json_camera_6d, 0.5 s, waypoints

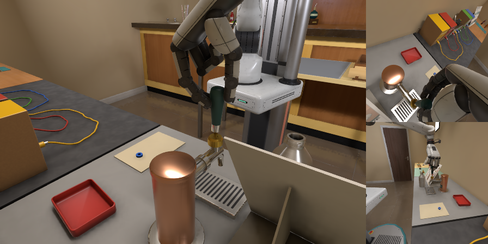R 64 -51 443, 32 89 33, -86 13 49, 22, tips 23 42 176, 33 85 177, 9 86 178, -14 58 84, -30 58 76. Base. Camera 415, -2 -89 -45
{"arm": {"position": [0.064, -0.051, 0.443], "rotation": [-0.392, 0.437, -0.810, -0.865, 0.127, 0.486], "gripper": 0.022, "thumb": [0.023, 0.042, 0.176], "index": [0.033, 0.085, 0.177], "middle": [0.009, 0.086, 0.178], "ring": [-0.014, 0.058, 0.084], "little": [-0.030, 0.058, 0.076]}, "base": [0.000, 0.000, 0.000]}

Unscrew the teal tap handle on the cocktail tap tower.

{"arm": {"position": [0.064, -0.051, 0.441], "rotation": [0.601, 0.351, -0.718, -0.755, 0.546, -0.364], "gripper": 0.007, "thumb": [0.024, 0.077, 0.163], "index": [0.031, 0.069, 0.171], "middle": [0.008, 0.069, 0.170], "ring": [-0.014, 0.060, 0.079], "little": [-0.030, 0.059, 0.073]}, "base": [0.000, 0.000, 0.000]}
